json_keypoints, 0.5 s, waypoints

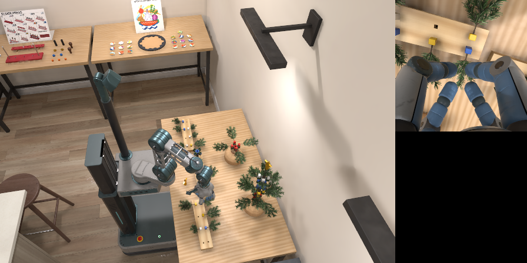R 419 -236 134, 0 1 -100, 44 90 0, 23, tips 0 -21 157, 21 0 157, 0 21 157, -21 0 157. Base. Camera 303 -984 1665, 7 63 -77, 99 -12 -1
{"arm": {"points": [419.4, -236.9, 254.3, 409.4, -255.2, 134.2, 428.5, -216.9, 134.4], "thumb": [0.0, -21.2, 157.5], "index": [21.0, 0.0, 157.5], "middle": [0.0, 20.7, 157.0], "ring": [-20.8, 0.0, 157.2]}, "base": [0.0, 0.0, 0.000]}

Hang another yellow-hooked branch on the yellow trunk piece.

{"arm": {"points": [404.9, -303.4, 219.7, 390.5, -319.8, 99.7, 419.1, -287.4, 99.6], "thumb": [0.0, -20.7, 157.5], "index": [20.7, 0.0, 157.4], "middle": [0.0, 20.5, 156.9], "ring": [-20.6, 0.0, 157.2]}}
